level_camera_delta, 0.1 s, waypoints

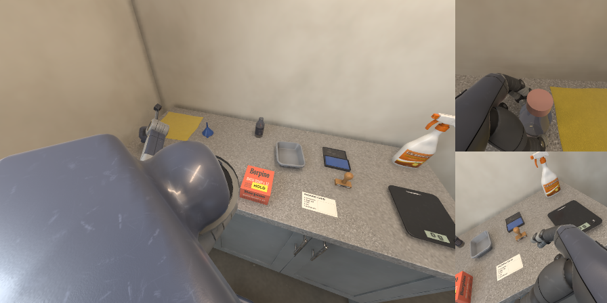R 431 349 71, -55 53 64, 79 10 60, 96, tips 15 -12 123, 24 105 124, 6 106 125, -10 40 66, -22 39 60. L -378 537 697, 4 74 67, 100 0 -6, 48, tips 15 -15 124, 24 -78 126, 6 -78 125, -10 -40 66, -21 -39 59. Camera 612, 0 69 72, 100 0 0

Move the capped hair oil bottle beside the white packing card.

R500500500500500500500t500500500i500500500m500500500r500500500l501500500 L500500500500501500481t500498500i500507500m500505500r500501502l500500500
